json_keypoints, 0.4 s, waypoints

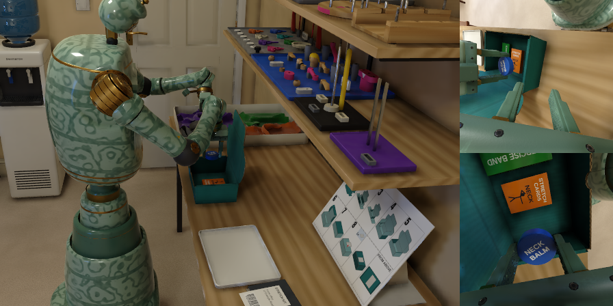R 427 54 853, 0 9 -100, -100 2 0, 53. L 425 226 916, -7 -64 -77, 9 76 -64, 40. Base. Camera 116 -1636 1689, 20 88 -43, 98 -20 4
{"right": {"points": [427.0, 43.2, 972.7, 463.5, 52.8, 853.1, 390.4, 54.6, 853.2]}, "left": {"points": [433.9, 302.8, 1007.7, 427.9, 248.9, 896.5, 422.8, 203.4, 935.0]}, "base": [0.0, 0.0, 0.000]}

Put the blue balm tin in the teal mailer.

{"right": {"points": [426.5, 43.5, 936.1, 460.1, 53.2, 816.4, 392.8, 54.8, 816.6]}, "left": {"points": [433.9, 302.7, 1007.8, 427.9, 248.8, 896.6, 422.7, 203.3, 935.0]}, "base": [0.0, 0.1, 0.000]}
